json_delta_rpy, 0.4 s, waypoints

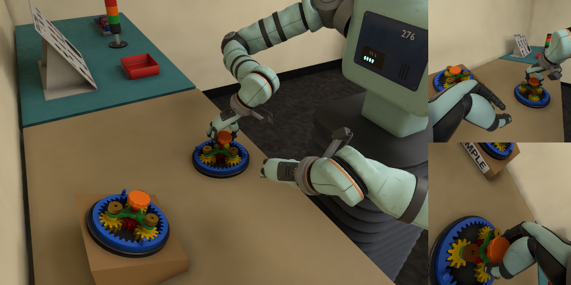R 411 -177 72, -17 -24 -95, 95 -28 -10, 27, tips 13 17 105, 18 57 106, 4 55 105. L 421 78 159, -40 -56 -73, -81 58 0, 3, tips 12 -28 104, 13 -51 105, 5 -37 62. Base. Camera 765 490 620, -35 -72 -60, -90 44 0

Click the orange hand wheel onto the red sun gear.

{"right": {"position": {"x": -0.2, "y": -0.4, "z": 2.8}, "grip": 0.31, "thumb": {"thumb_x": 0.0, "thumb_y": 1.2, "thumb_z": -0.1}, "index": {"index_x": -0.2, "index_y": -2.4, "index_z": -0.6}, "middle": {"middle_x": 0.0, "middle_y": -0.2, "middle_z": 0.0}}, "left": {"position": {"x": 0.1, "y": 0.1, "z": -0.1}, "thumb": {"thumb_x": -0.4, "thumb_y": 0.4, "thumb_z": 0.0}, "index": {"index_x": 0.4, "index_y": 0.1, "index_z": -0.2}, "middle": {"middle_x": 0.3, "middle_y": -0.4, "middle_z": -0.4}}, "base": {"forward": -0.1, "left": 0.0, "turn_left": 0.0}}
